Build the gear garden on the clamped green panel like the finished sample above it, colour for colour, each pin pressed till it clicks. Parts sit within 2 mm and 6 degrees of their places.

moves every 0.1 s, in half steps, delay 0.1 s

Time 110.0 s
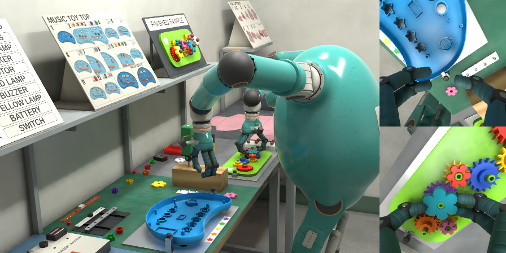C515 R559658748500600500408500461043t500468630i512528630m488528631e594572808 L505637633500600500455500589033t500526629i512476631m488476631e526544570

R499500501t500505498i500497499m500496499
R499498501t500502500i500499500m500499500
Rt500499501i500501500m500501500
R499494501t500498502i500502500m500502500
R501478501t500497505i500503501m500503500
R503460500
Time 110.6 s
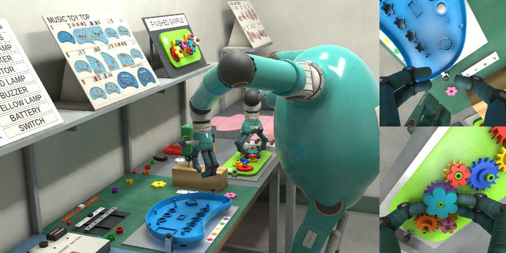C515 R559657748500600500408500461046t500466631i512530631m488530631e594572808 L505637633500600500455500589033t500526629i512476631m488476631e526544570

R500454500t500500499i500504503m500504503
R499454499t500500498
R499454499
R500460500
R501476499
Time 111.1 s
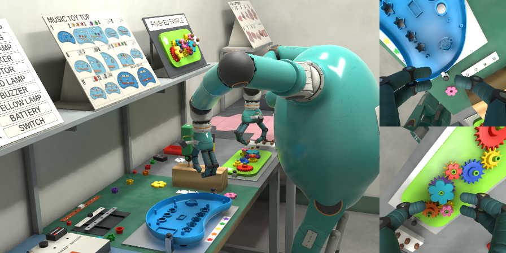C515 R559645748500600500408500461052t500465632i512534634m488534634e596565809 L505637633500600500455500589033t500526629i512476631m488476631e526544570

hold
R500500500
hold
hold
B500504500
B501512500
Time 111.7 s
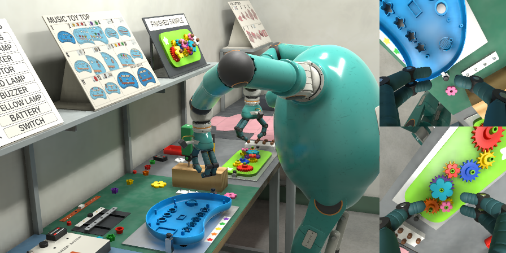C515 R559642748500600500408500461053t500465632i512534634m488535634e596563809 L505637633500600500455500589033t500526629i512476631m488476631e526544570

B501521501
B501527501
B502529501
B502529501
B502525502
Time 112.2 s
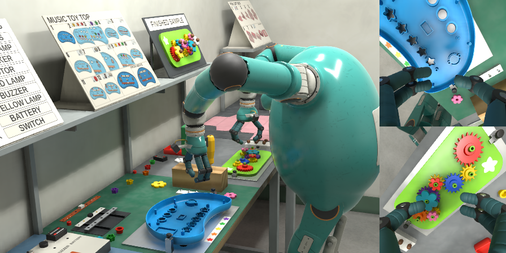C515 R552642736500600500408500460053t500464632i512534634m488535634e590563800 L498637621500600500454500589033t500526629i512476631m488476631e521544560

B501519501
B500511500
hold
hold
hold
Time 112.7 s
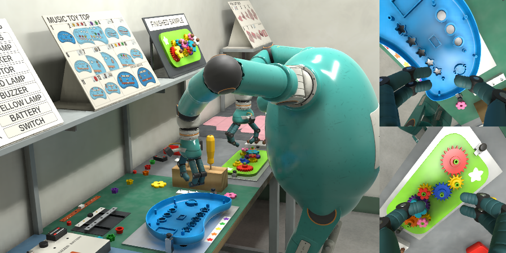C515 R549642730500600500408500460053t500464632i512534634m488535634e585563792 L495637615500600500454500589033t500526629i512476631m488476631e517544552

hold
hold
hold
L500500500
hold
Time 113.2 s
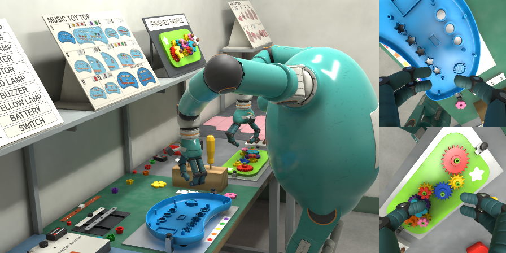C515 R549642730500600500408500460053t500464632i512534634m488535634e585563792 L495637615500600500454500589033t500526629i512476631m488476631e517544552

hold
R485504505t500502499i500498497m500497497
R462510511500498500500t500503498i500499500m500498500
R436518522500496500500t500506497i500496499m500496499
R414526532500492500500t500501500i500499500m500499500
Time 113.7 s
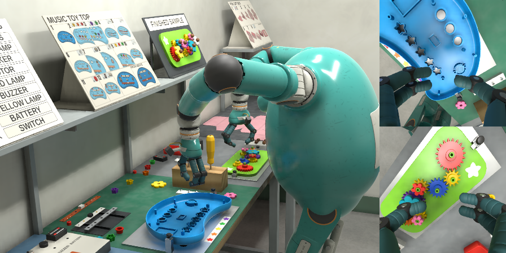C515 R543644732500600500409500459049t500467631i512533633m488533633e584563792 L495637615500600500454500589033t500526629i512476631m488476631e517544552

R401530536500490500500t500504499i500496498m500496498
R400534538500488500500t500507499i500493498m500494498
R394532538501488501500t500508497i500493497m500493497e453520468
R388532538501488501500t500496500i500502500m500502500e447520460
R386532541500488503500i500505500
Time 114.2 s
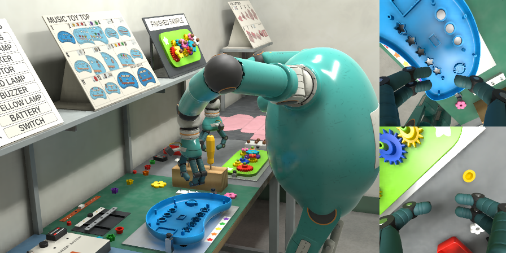C515 R515652743501600500413501450033t500475629i512525630m488526630e574569785 L495637615500600500454500589033t500526629i512476631m488476631e517544552

R390530543500488503500t500494501m500505501
R394518544501488501500
R401504542501492501500
R428502531501494501500
R457508517
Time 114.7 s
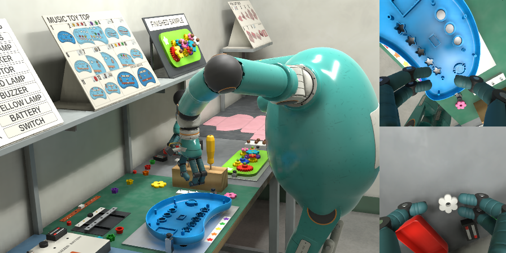C515 R487657754501600499418500442046t500468630i512531630m488531631e559577770 L495637615500600500454500589033t500526629i512476631m488476631e517544552

R480506506
hold
R499500501
hold
R500504500
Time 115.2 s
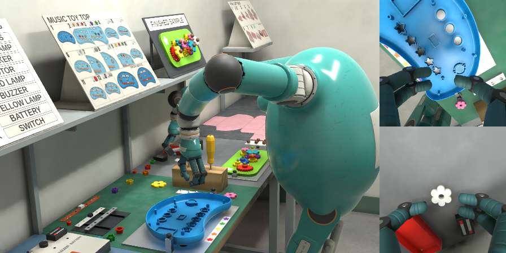C515 R483658756501600500419501441046t500468630i512531630m488531631e555579764 L495637615500600500454500589033t500526629i512476631m488476631e517544552

R500520503
R500536506
R500538503
R500528500
R500520500
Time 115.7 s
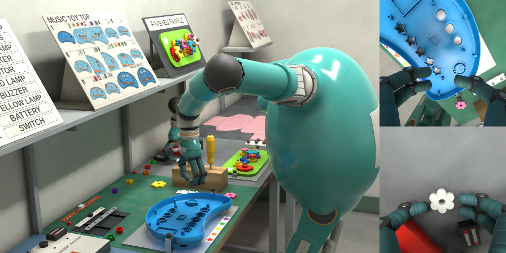C515 R483665756501600500419501441046t500468630i512531630m488531631e554583762 L495637615500600500454500589033t500526629i512476631m488476631e517544552

R499516501
R499510501
hold
R501508501500500500500
Ri500501501
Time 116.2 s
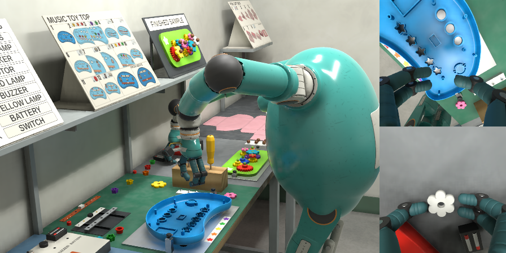C515 R483667756500600500419500441045t500468629i512531630m488530630e554585760 L495637615500600500454500589033t500526629i512476631m488476631e517544552

Rm500502501
Rt500506500i500497501m500497501
Ri500496501m500496501
hold
Rt500503500i500495500m500495500
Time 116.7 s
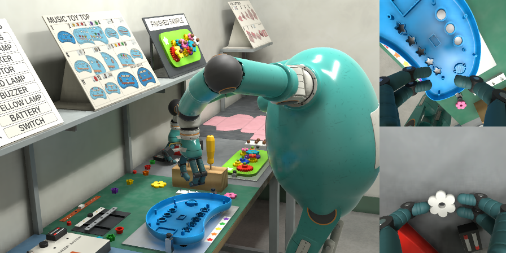C515 R483667756500600500419500441039t500473629i512529630m488528630e554585760 L495638615500600500454500589033t500526629i512476631m488476631e517544552

Ri500495501m500495501
Rt500500501
Rt500499500i500500501m500500501
Rt500501499i500499499m500499499
Rt500504498i500497499m500497499
hold
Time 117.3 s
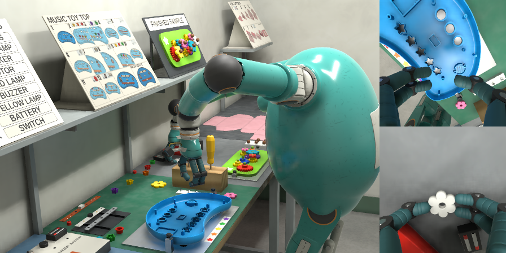C515 R483667756500600500419500441035t500473629i512526630m488525630e554585760 L495637615500600500454500589033t500526629i512476631m488476631e517544552

Rt500505499i500496500m500495500
R503504503m500495499
R503494506t500505499i500495500
R506484505i500495499e503482514
R517476505500492500500i500496499m500496499
R535476503500480500500t500504499i500497499m500497500
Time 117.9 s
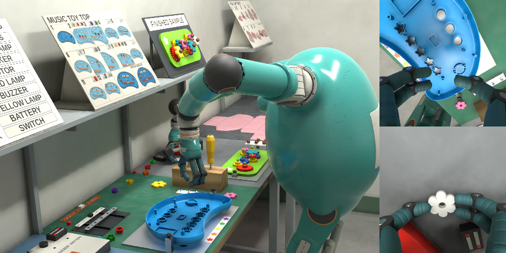C515 R484666757500600500419500441033t500474629i512525630m488524630e554583762 L495637615500600500454500589033t500526629i512476631m488476631e517544552

R564482505500460500500
R585486505500444500500
R592486509499434499500m500497499
R588484511499430499500t500505498e562468560
R581484510500430497500t500506498i500496499m500496499
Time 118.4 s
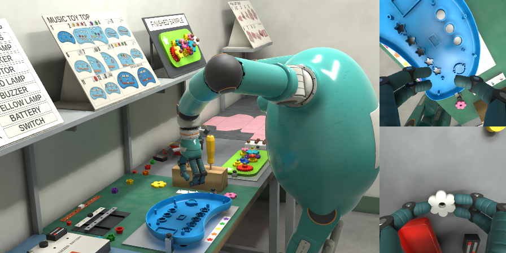C515 R501660758499600501449500414033t500474629i512525630m488524631e568576780 L495637615500600500454500589033t500526629i512476631m488476631e517544552

R574482508500430497500m500496498
R571486508500430497500i500495498m500495498
R570486507499430499500
R570488504499430499500t500506497
R570488504500430500500e549474524
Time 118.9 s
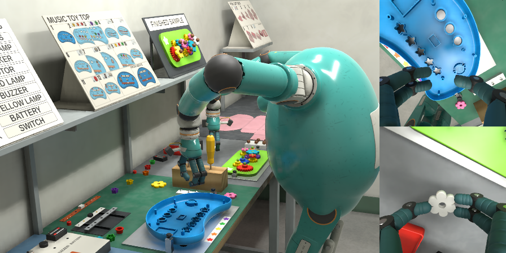C515 R522656760499600500514500401033t500474630i512524630m488524630e584569791 L495637615500600500454500589033t500526629i512476631m488476631e517544552

R571490506501430499500
R572488507501430499500
R577492505499430499500
R581494504499432499500
R587494506500436500500
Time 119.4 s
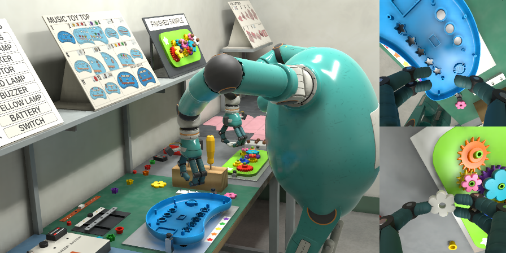C515 R542653761499600500573501431033t500474629i512524630m488524630e600562797 L495637615500600500454500589033t500526629i512476631m488476631e517544552

R588494508500440500500
R567502507500456497500
R541510505500474497500
R520510502t500505498i500496500m500496499
R506502503500498500500t500504498i500497500m500497499
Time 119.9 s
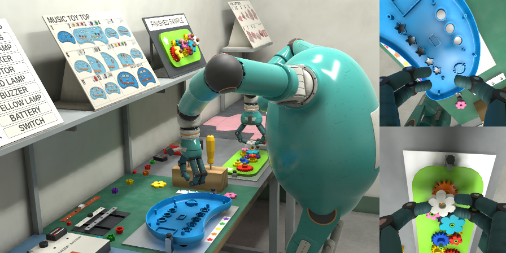C515 R561653763500600500596500471033t500474629i512524630m488524630e616558800 L495637615500600500454500589033t500526629i512476631m488476631e517544552

hold
hold
R499500499
hold
R499504499500502500500
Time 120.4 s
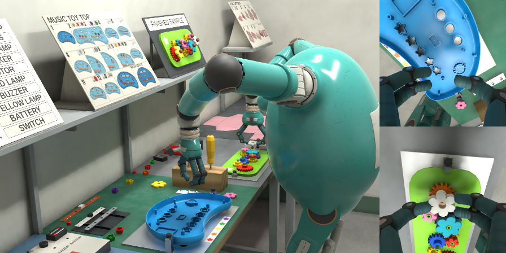C515 R562653763500600500596500472033t500474629i512525631m488524630e616558800 L495637615500600500454500589033t500526629i512476631m488476631e517544552

R497508497500506500500
R497510497500508500500
R499510499
R500510500
R501510499
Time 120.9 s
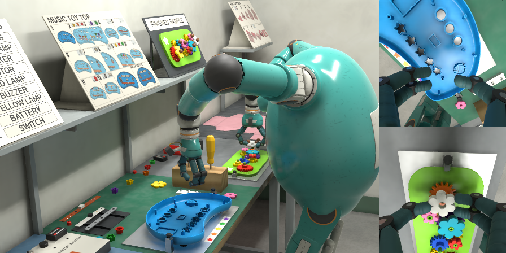C515 R562655763499600500595501468033t500474629i512525631m488524630e615559800 L495637615500600500454500589033t500526629i512476631m488476631e517544552

R501512499
R499516499
R497512500
hold
R500502500t500505499i500495499m500496499
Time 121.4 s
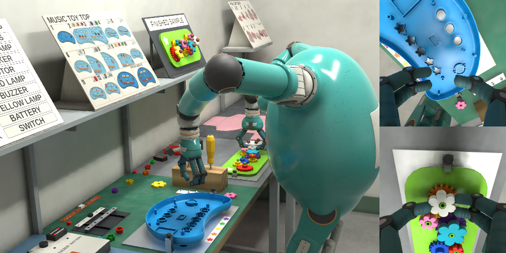C515 R562658763500600500595500468033t500475629i512525631m488524630e614561800 L495637615500600500454500589033t500526629i512476631m488476631e517544552

Ri500495498
Rt500506498i500494498m500495498
Rt500503499i500497499m500497499 L490500493t500501501i500499500m500498500
R500500500t500500499i500500501m500500501 L474502481500496500500
Rt500498500i500502500m500502500 L450502462500492500500m500499500
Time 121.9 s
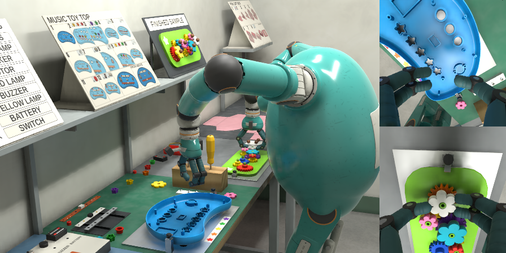C515 R562658763499600500595501468032t500475629i512525630m488524630e614561800 L494637614500600500454500589033t500526629i512476631m488476631e517544552

R500498500t500497500i500503500m500503500 L424498444500486500500
R500492500t500496501i500504500m500504500 L404498430500480500500
R500484500t500496500m500504500e499484499 L394504421500476500500
R503476503500504500500 L391504418500474500500
R507468507500514500500 L388500418499472501500
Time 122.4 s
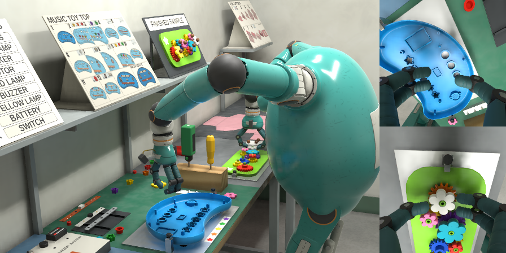C515 R562656763499600500595501468041t500470629i512529631m488528631e614560800 L473638599500600500441500581035t500527630i512475631m488475631e518544551

R516464515500526500500 L391496421499474501500
R529466524500540500500 L397494426499478501500
R535466530499554499500t500500501 L416498441499484501500e464516530
R535464530499562499500 L443508461499490501500
R534460528500562500500 L471510479
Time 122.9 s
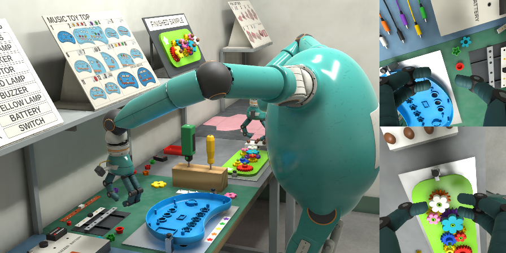C515 R568647767500600500581500441044t500469629i512529631m488530631e625553799 L445637579501600500425500566035t500527630i512475631m488475631e510549557

R537462528500560500500 L491508489
R534464526500550500500
R526474522500536500500
R516484515499520499500
R506494505500508497500
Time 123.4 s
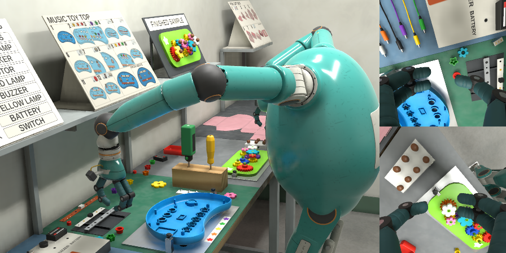C515 R576637775499600500542501409043t500469630i512529631m488530631e640545795 L441639576500600500424500565035t500527630i512475631m488475631e507551559

hold
hold
hold
L499504501500490500500
L496510504500476500500
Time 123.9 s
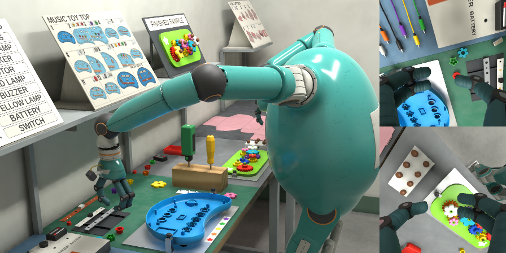C515 R577637775500600500539500408043t500469630i512529631m488530631e641545795 L441639576500600500424500565035t500527630i512475631m488475631e507550559

R500500500 L493514505500458500500
L490514505500442500500
L489514506500434500500
L489514506500430500500
L490512505500430500500
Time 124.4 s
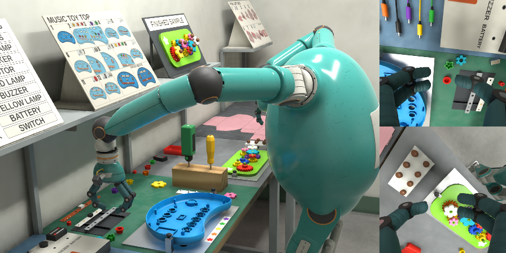C515 R577636775500600500539500408043t500469630i512529631m488530631e641545795 L439642577500600500404500527035t500527630i512475631m488475631e505553562

L490512505500428500500
L490512502500428500500e488502513
L489512503500428500500e488500516
L489510506500428500500
L489510506500428500500
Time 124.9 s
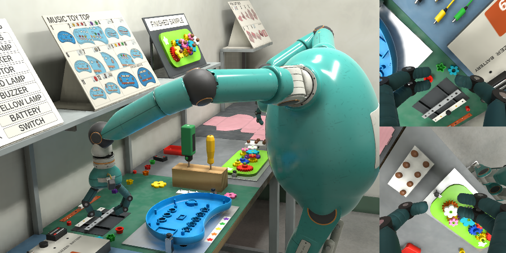C515 R577637775500600500539500408043t500469630i512529631m488530631e641545795 L436646578501600500408501461035t500527630i512475631m488475631e502554565

L492514503500428500500
L492512503500428500500
L492512503500428500500
L492512506500428500500
L492512503500428500500
